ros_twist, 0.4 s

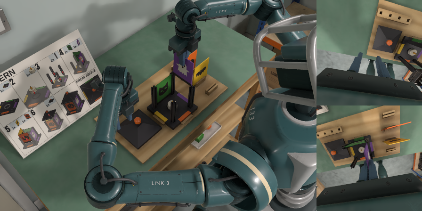R 459 -55 242, 1 0 -100, -1 -100 0, 2. L 450 244 190, 0 0 -100, -1 -100 0, 40. Base. Camera -59 594 1050, 43 -44 -79, -72 -70 -1

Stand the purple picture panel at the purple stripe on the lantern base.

right_twist: {linear: {x: -0.002, y: 0.000, z: -0.013}, angular: {x: 0.00, y: 0.00, z: 0.00}}
right_gripper: {position: 0.000}
left_twist: {linear: {x: 0.000, y: 0.000, z: 0.000}, angular: {x: 0.00, y: 0.00, z: 0.00}}
left_gripper: {position: 0.040}
cmd_vel: {linear: {x: 0.000, y: 0.000}, angular: {z: 0.000}}
